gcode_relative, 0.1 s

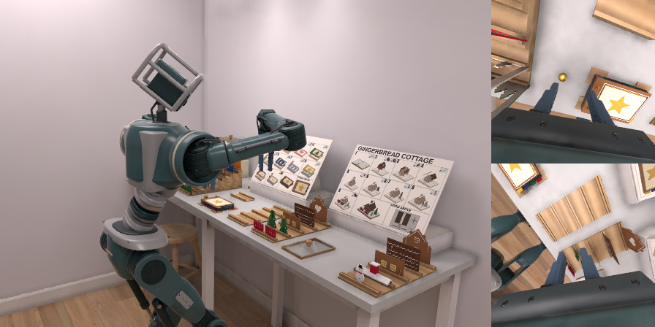R 443 -96 231, 0 0 -100, 95 -31 0, 28. L 424 302 68, 0 0 -100, 3 -100 0, 55. Base. Camera -619 -1310 574, 61 77 -20, 79 -61 3

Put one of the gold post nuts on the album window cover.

T2 G91 G1 X0.6 Y4.7 Z-1.9 A0.0 B0.0 C-2.0 S51.2
